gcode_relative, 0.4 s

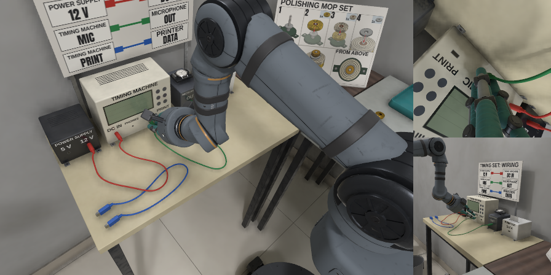R 664 187 50, 81 5 -58, -58 -3 -81, 14. Camera 138 429 633, 50 -44 -75, -59 -80 7

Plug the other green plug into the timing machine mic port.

G91 G1 X4.6 Y-0.3 Z0.1 A0.0 B0.0 C0.0 S0.0
